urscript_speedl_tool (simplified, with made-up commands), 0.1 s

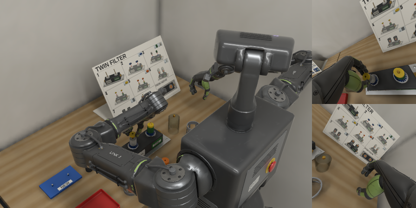R 199 909 1214, -1 100 0, -71 0 70, 42, tips 15 18 125, 23 75 125, 6 75 125, -10 40 66, -21 39 60. L -85 910 962, 0 100 1, 92 0 -40, 19, tips 15 -30 125, 24 -63 126, 7 -64 125, -10 -43 56, -22 -42 51. Base. Camera 1862, 0 62 78, 100 -1 0

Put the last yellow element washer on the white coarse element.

right: speedl(in_tool([0.000, 0.000, 0.000, 0.00, 0.00, 0.00]), a=5)
right: rq_move(142)
right: set_thumb([0.000, 0.000, 0.000])
right: set_index([0.000, 0.000, 0.000])
right: set_middle([0.000, 0.000, 0.000])
right: set_ring([0.000, 0.000, 0.000])
right: set_little([0.000, 0.000, 0.000])
left: speedl(in_tool([0.000, 0.000, 0.000, 0.00, 0.00, 0.00]), a=5)
left: rq_move(245)
left: set_thumb([0.000, 0.010, -0.001])
left: set_index([0.000, 0.000, 0.000])
left: set_middle([0.000, 0.000, 0.000])
left: set_ring([0.000, 0.010, 0.001])
left: set_little([0.000, 0.000, 0.000])
set_base([0.000, 0.000, 0.00])
